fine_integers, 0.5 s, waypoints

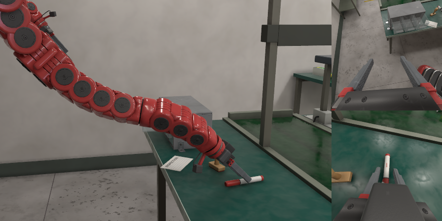R 552 -677 789, 57 -42 -71, -59 -81 0, 38. L 684 280 1127, 40 -49 -77, -78 -63 -1, 80. Camera -453 -1054 1265, 81 54 -24, 56 -83 0
55239,-67748,78943,25669,-8400,10688,3799,68428,27964,112659,24496,-11741,8800,8000

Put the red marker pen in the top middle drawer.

55423,-67832,77719,25697,-8374,10600,800,68413,27987,112663,24570,-11751,8816,8000
